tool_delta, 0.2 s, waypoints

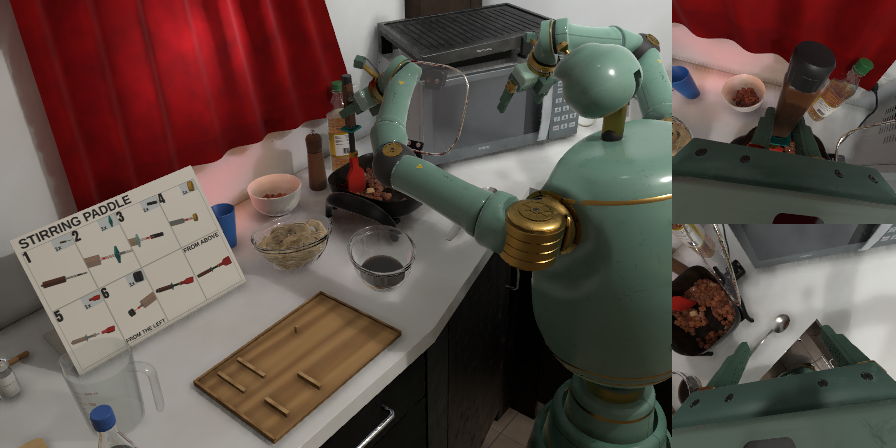R 405 607 1544, -21 87 45, 91 1 41, 98. L -16 612 1587, -62 57 54, 66 -1 75, 26. Base. Camera 1801, -4 51 86, 100 8 0

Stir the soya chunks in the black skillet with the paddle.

R500500500 L500524501495500503474 B500500500
